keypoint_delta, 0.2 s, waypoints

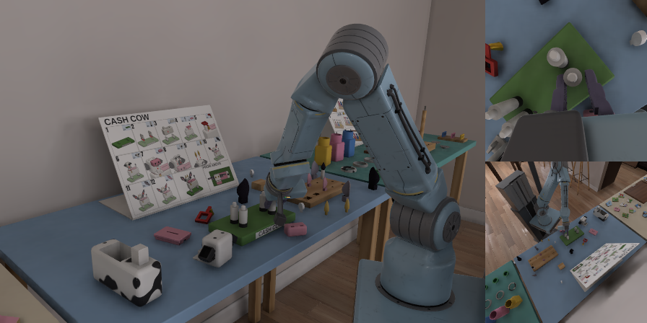R 79 404 1025, -18 77 61, 96 -1 30, 27. Base. Camera 461, 0 27 96, 100 -2 0

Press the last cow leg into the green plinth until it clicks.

R496473476499502495499502497 B500500500
